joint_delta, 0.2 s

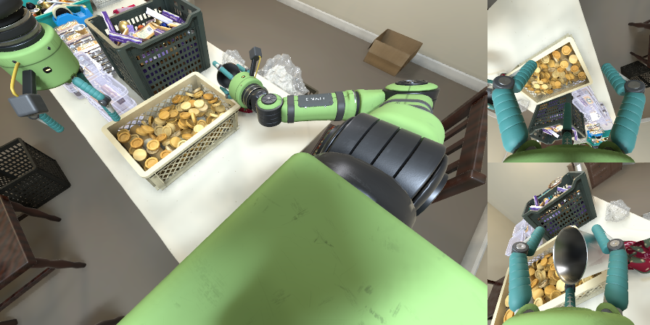R joints -10 70 -18 125 -28 -51 -90, 520 -388 268, 96 -21 -17, -20 -98 9, 80. L joints 103 5 -86 70 -79 99 -114, 501 -28 381, 0 0 -100, 0 100 0, 102. Torso joints 779. Camera 96 -46 680, 34 -34 -88, -70 -71 0

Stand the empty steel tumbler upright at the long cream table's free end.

R358625563538485441702490 L500500500498499500498500
